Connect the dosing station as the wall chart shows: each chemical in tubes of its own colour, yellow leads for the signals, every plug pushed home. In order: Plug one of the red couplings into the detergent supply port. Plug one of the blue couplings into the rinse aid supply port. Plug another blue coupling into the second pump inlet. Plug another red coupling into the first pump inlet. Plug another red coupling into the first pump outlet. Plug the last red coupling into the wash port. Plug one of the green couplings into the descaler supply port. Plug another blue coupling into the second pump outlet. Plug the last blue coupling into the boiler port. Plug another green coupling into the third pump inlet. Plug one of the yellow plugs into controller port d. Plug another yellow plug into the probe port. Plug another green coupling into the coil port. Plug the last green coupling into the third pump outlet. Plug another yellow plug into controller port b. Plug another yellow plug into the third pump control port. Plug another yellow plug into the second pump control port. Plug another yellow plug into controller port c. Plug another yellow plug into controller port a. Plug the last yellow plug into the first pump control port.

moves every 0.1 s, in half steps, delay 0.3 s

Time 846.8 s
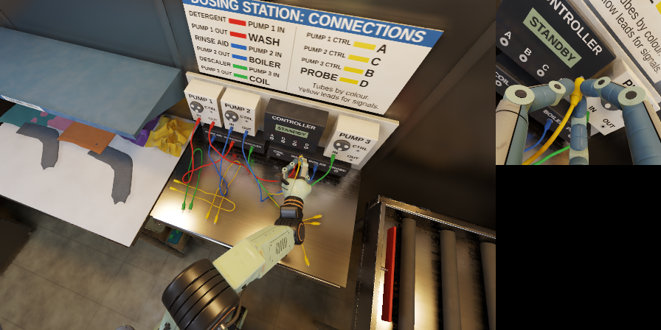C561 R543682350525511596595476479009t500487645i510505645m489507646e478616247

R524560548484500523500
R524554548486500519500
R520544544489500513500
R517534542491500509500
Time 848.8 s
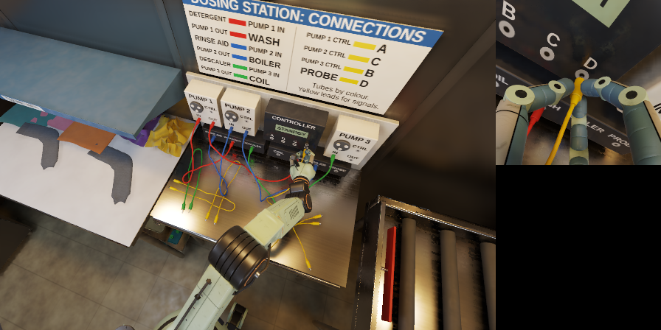C561 R555708374525527593597498475009t500486646i510506645m489507646e493637267

R500502502
hold
R502502502
R502500502
R502498504
R501498506
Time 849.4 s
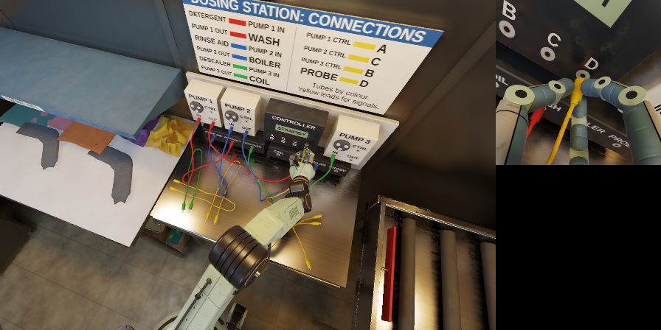C561 R555708375525527593597498475009t500486646i510506645m489507646e493637267

R501500506
hold
Rt500504498m505496497
Rt500505498m505495497
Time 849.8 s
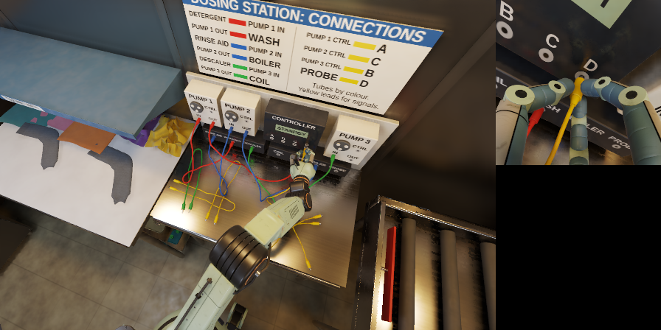C561 R555708376525527593597498475009t500486646i510506645m489507646e493638267

Ri496498498m506495496
Rt499508496i492496496m510493494
Rt499518490i481489487m521486484
R500502504502500498500t499527482i470483475m532480471
R500502502504500498500
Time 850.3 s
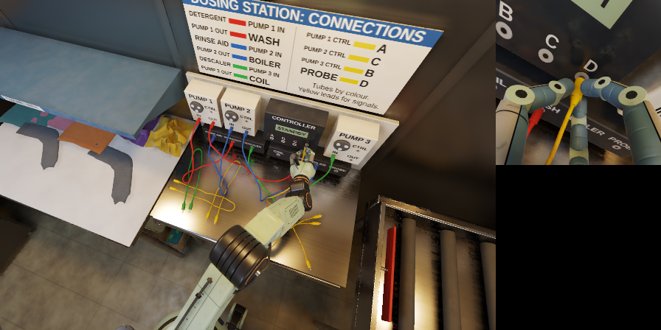C561 R555708376525527593597498475009t500487646i510505645m490507646e493638267

Rt499521487i477487483m526483479
R502502502502502500500t499520488i478488484m525483480
R504502504t499521487i477487483m525483479
R503500508500500500500t499521487
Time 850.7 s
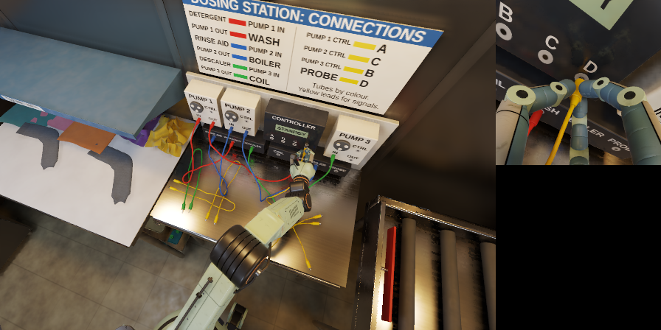C561 R555708376525525594597498475006t500488645i508504644m491507645e493638268

R503500512t499524485i474485479m529481475
R505502514t499527482i471484475m531479471
R507502515t499528480i470483473m533479468
R507502517t499528481
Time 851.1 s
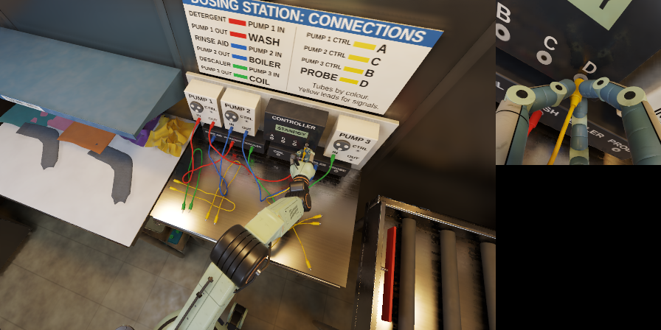C561 R556708377525524594597498474006t500488645i508504644m491507645e493639268

R506502519t499528481
R505502516
R505502516
hold
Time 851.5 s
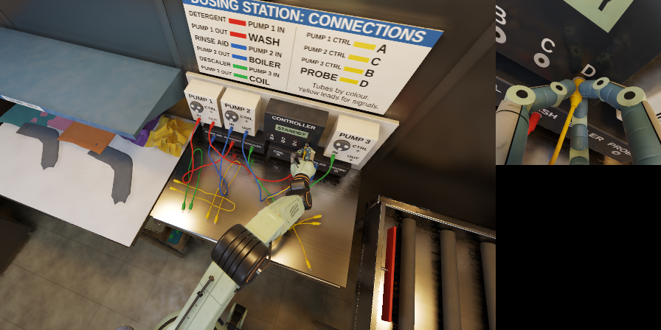C561 R556708378525524594597498474005t500488645i508504644m491507645e494640269

Ri470483472m533480469
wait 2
R503502510t500523486i474485479m528482477
R501502506t500517490i481489486m522486484
R500502504t500512494i487493492m515490490
R498502502t500509496i491495495m511492493
R498502500t500507497i493496496m509493495
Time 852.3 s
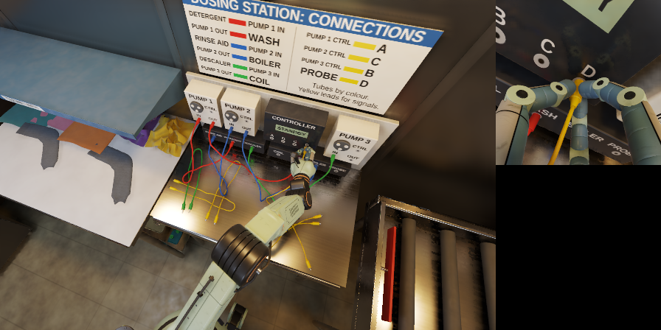C561 R556708378525524594597498474005t500488645i508504643m491507645e494640269

R498502500t500505497i495497497m507494496
Rt500505498i496498498m505495497
Rt500504498m504496497
Rt500503499i497499499m504496498
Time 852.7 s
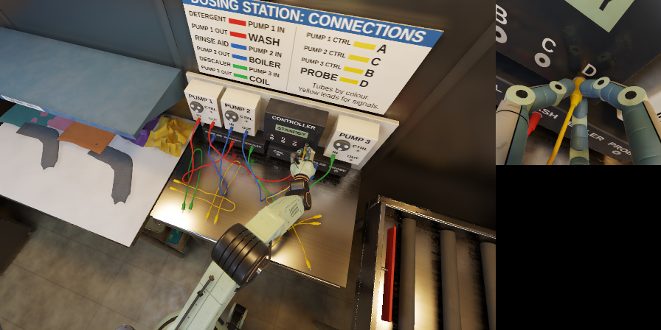C561 R556708378525524594597498474008t500487645i510505644m490508646e494639269

Rm503496498
R500500500t500502499i498499499m502497498
R502494496t500501500i499499500m501499500
R505488492500502498500t500499500i501500500m499500500
R507480485t500497500i503502500m498502500
R508472475500504500500t500497499i504502500m498502499
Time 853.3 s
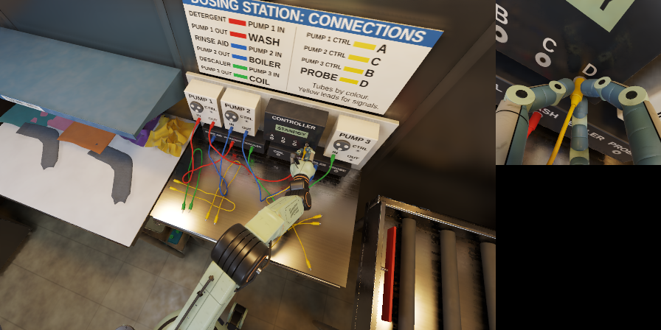C561 R556708378525524594597498474009t500487646i510506645m490508646e493639268

R508472457498506502500i503502500
R505476444496508506500t500498500i503502501m497501500
R501480444491514511500t500498501i503502502m497500501
R498488452486522519500i503502502m497500501
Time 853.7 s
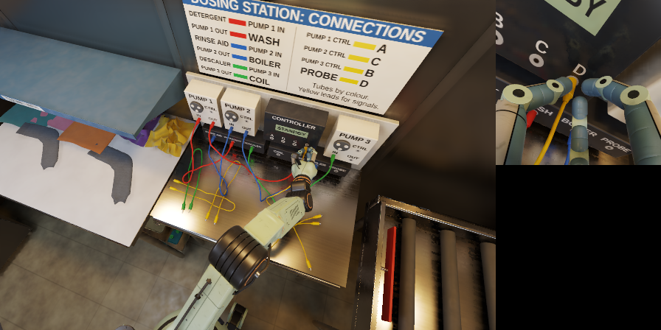C561 R557704374527524593596497472014t500484646i512507645m487509646e492636266

R496494453484526523500
R496496453486524523500t500499500i502501500
R496498450486526521500m499500500
R496500448486526521500
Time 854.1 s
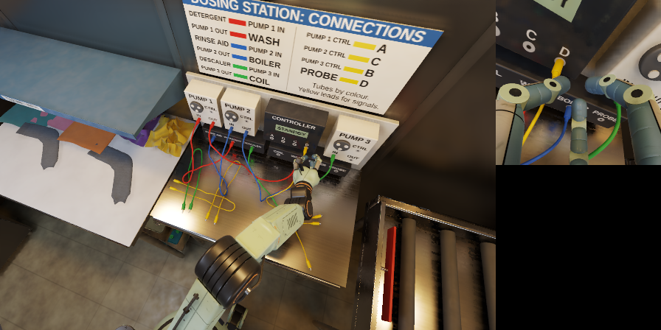C561 R558700362535532588592504462021t500481646i515509646m484510646e487627259

R494504447486526521500
R495506445486528519500
R493508441486530519500
R493510437486530519500
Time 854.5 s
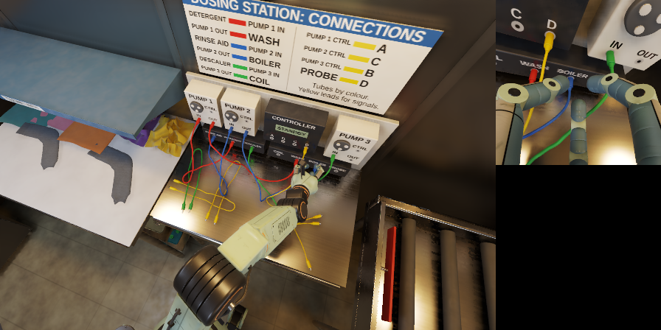C561 R557700351544547576582514444023t500480646i517510646m483510647e480620252

R495514439489528517500
R497516440489530517500
R497520440487530517500
R497520440487532515500
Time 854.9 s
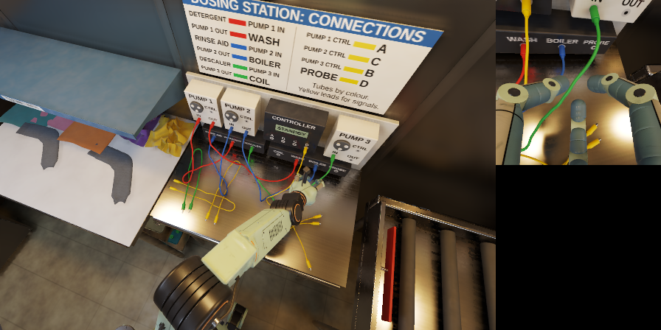C561 R556702337551561561566518427024t500480646i517510646m483510647e475615247

R499522440487532513500
R499522440487532513500
R499522440487532513500
R499522442487532511500
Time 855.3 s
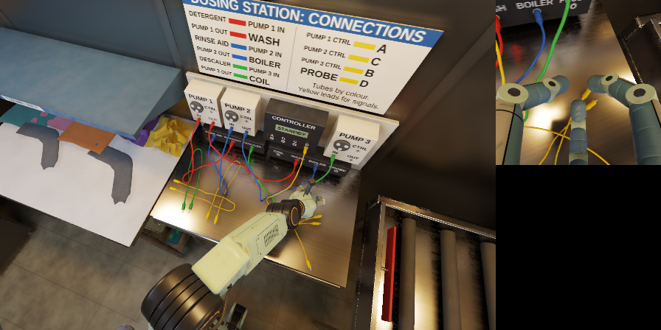C561 R555707323555572543545518413024t500480646i517510646m483510647e472613244

R499524444485532511500
R499526446485532511500
R500528448485534509500
R502530452485532509500
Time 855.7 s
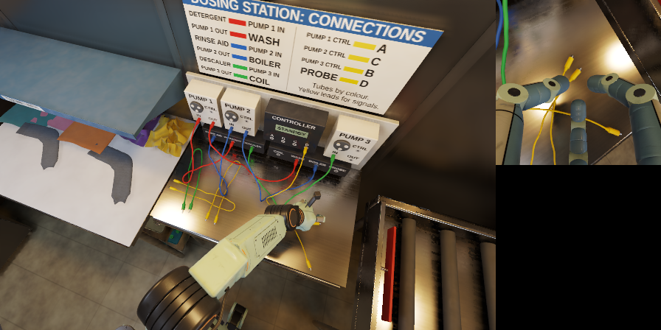C561 R555712309556580523521513403024t500480646i517510646m483510647e471612243

R500530456485532509500
R500530458483534507500
R499532462484532505500
R501532466484532505500
